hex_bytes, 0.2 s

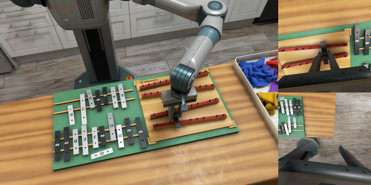R -659 586 576, 0 100 0, -100 0 -6, 128. L 128 858 481, 0 100 0, -98 0 -20, 28. Base. Camera 1727, -3 82 57, 100 3 0

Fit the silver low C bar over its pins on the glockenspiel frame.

8008008008008008000007DC88A735800800800C85800800800
